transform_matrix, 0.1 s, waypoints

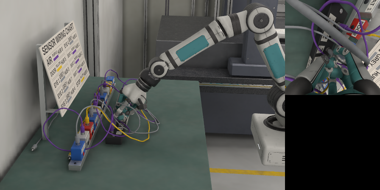R 718 105 66, 62 11 -78, 71 -49 50, 25, tips 0 23 109, 14 -4 147, -16 -18 82, -8 12 147, -24 -7 147. Base. Camera 475 1664 738, 9 -93 -35, -100 -10 2
matrix: 0.328 0.712 0.621 0.718 0.864 -0.491 0.107 0.105 0.381 0.502 -0.776 0.066; gripper: 0.025; thumb: 0.000 0.023 0.109; index: 0.014 -0.004 0.147; middle: -0.016 -0.018 0.082; ring: -0.008 0.012 0.147; little: -0.024 -0.007 0.147
base: 0.000 0.000 0.000

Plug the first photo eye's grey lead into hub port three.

matrix: 0.324 0.707 0.628 0.713 0.864 -0.491 0.107 0.104 0.384 0.508 -0.771 0.068; gripper: 0.027; thumb: 0.000 0.028 0.100; index: 0.013 -0.004 0.147; middle: -0.013 -0.017 0.093
